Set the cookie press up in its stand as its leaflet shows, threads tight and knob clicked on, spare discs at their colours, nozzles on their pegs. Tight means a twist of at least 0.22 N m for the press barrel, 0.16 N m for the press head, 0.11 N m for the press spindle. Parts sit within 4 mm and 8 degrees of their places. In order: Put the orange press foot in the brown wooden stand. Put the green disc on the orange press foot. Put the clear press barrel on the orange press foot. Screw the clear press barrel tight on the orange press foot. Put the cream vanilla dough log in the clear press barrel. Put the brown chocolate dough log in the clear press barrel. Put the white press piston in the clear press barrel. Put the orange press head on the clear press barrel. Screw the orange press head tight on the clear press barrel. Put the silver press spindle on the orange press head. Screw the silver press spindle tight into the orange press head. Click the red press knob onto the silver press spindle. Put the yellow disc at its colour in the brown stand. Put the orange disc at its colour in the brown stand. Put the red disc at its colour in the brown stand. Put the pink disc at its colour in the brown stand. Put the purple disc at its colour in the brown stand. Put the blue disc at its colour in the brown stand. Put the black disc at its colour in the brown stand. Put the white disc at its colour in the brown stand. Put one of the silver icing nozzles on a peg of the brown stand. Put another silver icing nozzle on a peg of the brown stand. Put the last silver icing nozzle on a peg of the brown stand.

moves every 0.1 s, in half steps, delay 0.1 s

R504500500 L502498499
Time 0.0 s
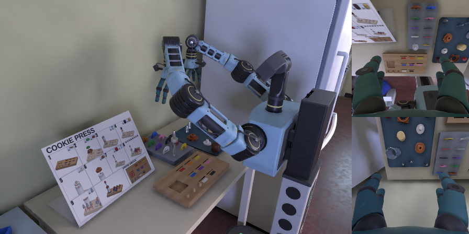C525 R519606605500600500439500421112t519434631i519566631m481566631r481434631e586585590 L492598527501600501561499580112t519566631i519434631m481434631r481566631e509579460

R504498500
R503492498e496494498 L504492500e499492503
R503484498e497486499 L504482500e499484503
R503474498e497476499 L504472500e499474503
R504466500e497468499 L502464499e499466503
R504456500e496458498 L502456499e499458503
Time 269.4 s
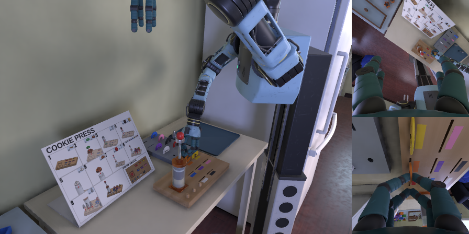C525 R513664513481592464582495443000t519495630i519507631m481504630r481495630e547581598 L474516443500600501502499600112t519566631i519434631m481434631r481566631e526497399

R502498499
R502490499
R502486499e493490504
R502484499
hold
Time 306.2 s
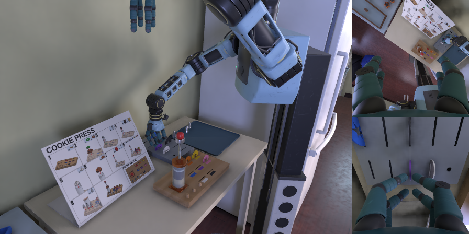C525 R476668542500600501579500439005t518488629i519510629m481510628r481491629e526576586 L474516443500600501502499600112t519566631i519434631m481434631r481566631e527497399

R504510500i500508503r500492503
R503502501i500505502
Rt500500501
Rm500501500
hold
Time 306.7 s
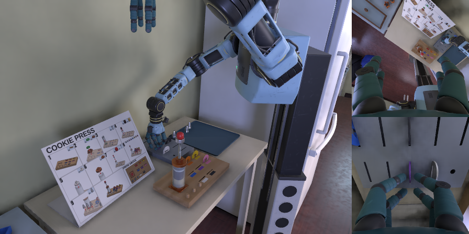C525 R476670542500600501579501439014t518485631i519515631m481515631r481485631e526577585 L474516443500600501502499600112t519566631i519434631m481434631r481566631e527497399

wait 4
Rt500506500i500495500m500495500r500505500
hold
Rt500506500i500495500m500495500r500505500
Rt500506500i500495500m500495500r500505500
Rt500505500i500495500m500495500r500505500
Ri500494500m500495500r500505500
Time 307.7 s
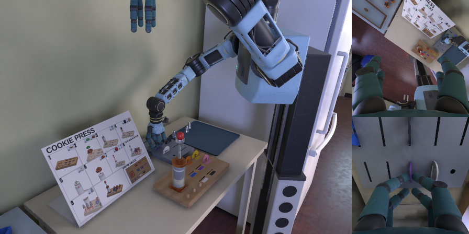C525 R476670542500600501579501439002t518492631i519510631m481510631r481490631e526577585 L474516443500600501502499600112t519566631i519434631m481434631r481566631e527497399

Rt500505497i500492496m500494497r500506497
Rt500513493i500480489m500483490r500517490
Rt500520487i500471480m500473481r500527481
Rt500521487i500469479m500471480r500528480
Ri500469479r500528481
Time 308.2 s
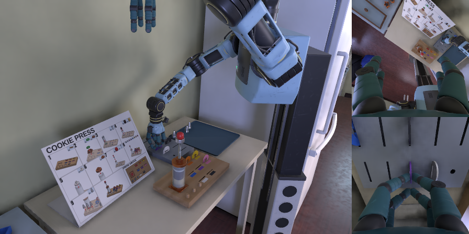C525 R476670542500600501579501439000t518494631i519508631m481505630r481495630e526577585 L474516443500600501502499600112t519566631i519434631m481434631r481566631e527497399

Rr500528481
R503486501
R501464502
R502436499
R505416497
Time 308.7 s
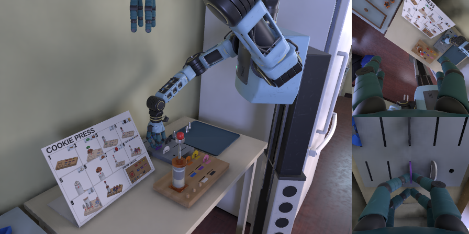C525 R476668542500600501579501439000t518495630i519508631m481505630r481495630e527576586 L474516443500600501502499600112t519566631i519434631m481434631r481566631e527497399

R519406486
R546404469
R571416448498498501500
R590438432495498503500
R600462423488500507500
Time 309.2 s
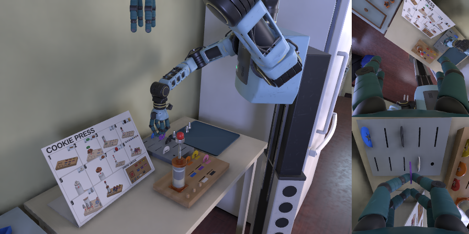C525 R483649537499600501579502439000t518495630i519508631m481505630r481495630e529570593 L474516443500600501502499600112t519566631i519434631m481434631r481566631e527497399

R605484420481500512500
R610500419475500516500
R610512419471500518500e535524511
R607526421469500519500
R603538426469498519500
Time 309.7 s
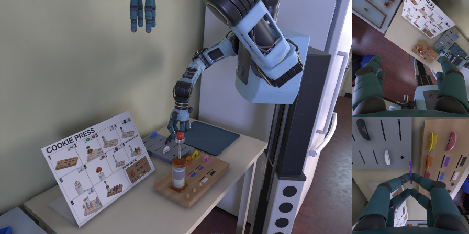C525 R505646520488599487579502439000t518495630i519508631m481505630r481495630e535573597 L474516443500600501502499600112t519566631i519434631m481434631r481566631e527497399

R595548433473498517500
R582552442479498516500
R562552456486500511500
R541548472490500506500
R524540485495500503500
